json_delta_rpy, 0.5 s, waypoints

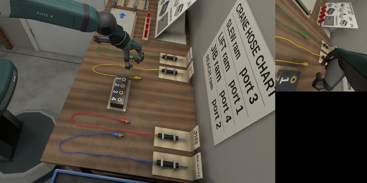R 714 57 105, 22 -41 -88, 74 66 -12, 16, tips 17 25 106, 17 68 108, 6 44 74. Camera 614 -436 653, 15 55 -83, 99 -9 11

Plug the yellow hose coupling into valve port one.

{"arm": {"position": {"x": 25.5, "y": 6.0, "z": -62.6}, "rotation": {"roll": -8.2, "pitch": -1.4, "yaw": 10.8}, "grip": 0.15, "thumb": {"thumb_x": 0.3, "thumb_y": 2.0, "thumb_z": 0.4}, "index": {"index_x": 0.5, "index_y": 0.1, "index_z": 0.0}, "middle": {"middle_x": 0.0, "middle_y": 0.0, "middle_z": -0.3}}}
